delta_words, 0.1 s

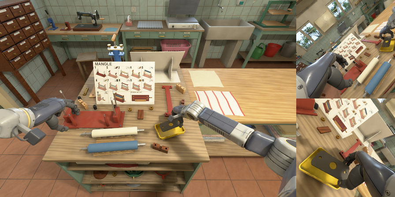R 171 641 496, 9 100 2, -30 0 95, 52, tips 15 9 124, 24 76 126, 6 77 125, -10 43 56, -22 41 51. L -276 388 304, 9 96 28, -28 29 -91, 46, tips 15 -16 124, 24 -77 126, 6 -77 125, -10 -40 66, -21 -39 59. Base. Head 0 43. Camera 718, 0 68 73, 100 0 0

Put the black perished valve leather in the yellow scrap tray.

R left 3 down 22 away 1 tipnear 1 cw 1 tipright 1 close 15t502532494i499483497m499486496r500500500l501499501 L right 0t500500500i501500500m499500500r500500500l501500499 B500500500
